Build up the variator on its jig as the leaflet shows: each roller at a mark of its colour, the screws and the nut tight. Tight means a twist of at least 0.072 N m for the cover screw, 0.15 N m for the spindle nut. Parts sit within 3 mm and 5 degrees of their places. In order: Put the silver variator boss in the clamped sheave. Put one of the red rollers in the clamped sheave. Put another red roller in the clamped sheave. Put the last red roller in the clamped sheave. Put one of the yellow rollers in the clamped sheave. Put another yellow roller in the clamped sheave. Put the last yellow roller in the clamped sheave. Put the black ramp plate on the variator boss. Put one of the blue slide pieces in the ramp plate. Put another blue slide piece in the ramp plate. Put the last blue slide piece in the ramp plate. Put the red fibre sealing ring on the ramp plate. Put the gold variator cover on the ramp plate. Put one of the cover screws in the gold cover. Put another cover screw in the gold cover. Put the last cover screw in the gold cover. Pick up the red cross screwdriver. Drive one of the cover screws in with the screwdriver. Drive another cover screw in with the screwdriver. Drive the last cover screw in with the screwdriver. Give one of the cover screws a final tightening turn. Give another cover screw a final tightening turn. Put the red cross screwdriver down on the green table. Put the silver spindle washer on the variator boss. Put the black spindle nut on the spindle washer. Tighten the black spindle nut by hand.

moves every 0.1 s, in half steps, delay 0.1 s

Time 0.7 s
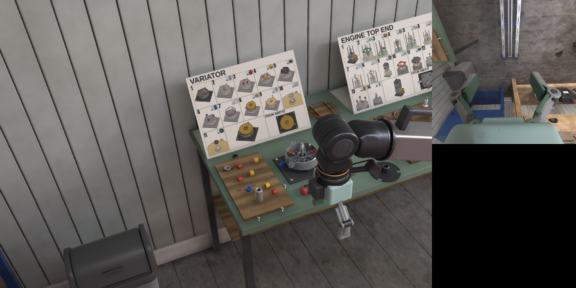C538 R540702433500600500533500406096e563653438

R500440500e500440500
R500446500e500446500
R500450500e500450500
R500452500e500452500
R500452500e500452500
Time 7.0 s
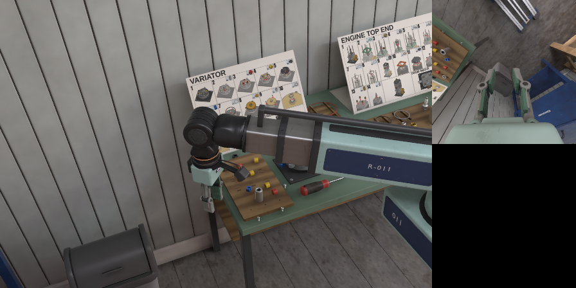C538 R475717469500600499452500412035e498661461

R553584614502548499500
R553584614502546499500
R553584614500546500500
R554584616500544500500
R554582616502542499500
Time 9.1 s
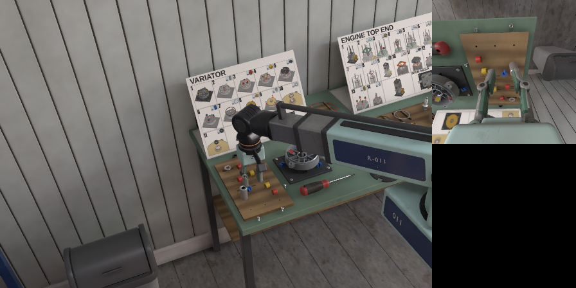C538 R498760531500600500406500466035e518697515

R461512510
R480506505
hold
hold
R500514500
R500528500
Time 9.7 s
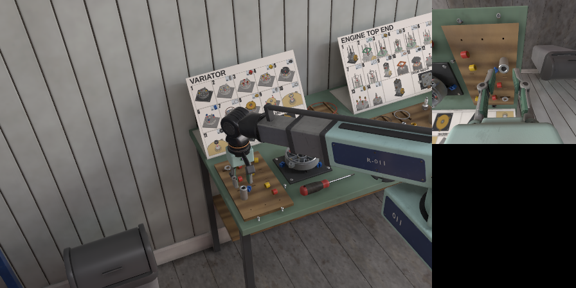C538 R492762533500600500406500466035e511700517

R500534500
R500528500
hold
hold
R500502500
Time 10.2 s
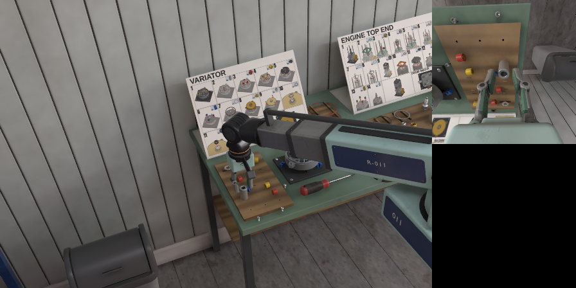C538 R492767533500600500406500466035e511704517

hold
hold
R500500500500500500479
hold
hold
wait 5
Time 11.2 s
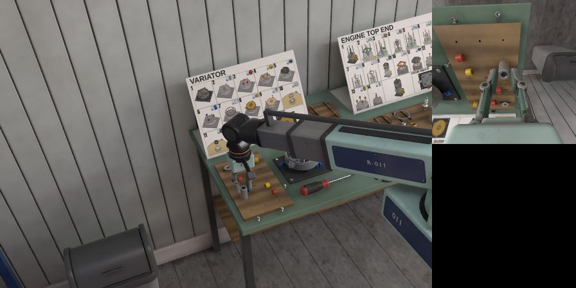C538 R492767533500600500406500466024e511705517

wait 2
R500490500
R503478501
R514458511
R533446522
R559438543
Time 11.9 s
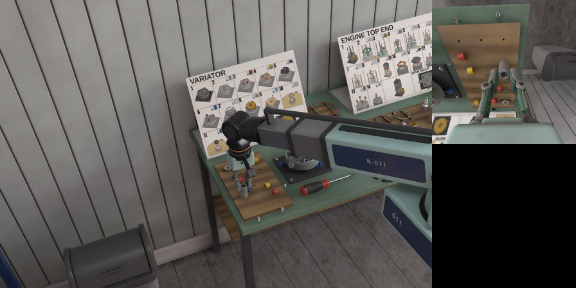C538 R492764533500600500406500466023e511702518

R582436558
R599440570
R606446575
R608454576499502498500
R610460575
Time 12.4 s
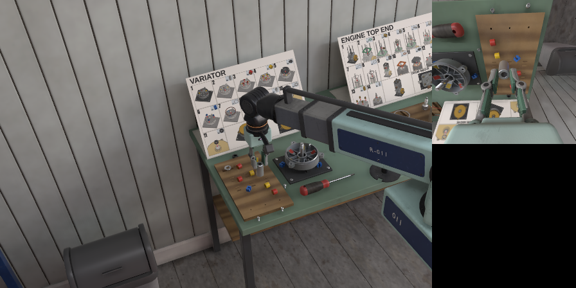C538 R508752545499600500406499466023e526691527

R611464577
R611470577
R608476576
R601484571
R582494558
